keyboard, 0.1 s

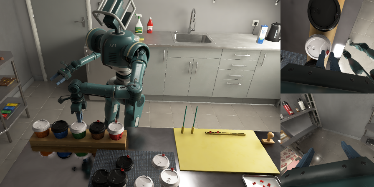R -640 814 1495, -65 37 -66, -71 0 70, 89. L -317 767 974, 0 100 0, 1 0 100, 16. Base. Camera 898, 1 52 85, 100 -3 0

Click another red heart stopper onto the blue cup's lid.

L> d1 r3 s1
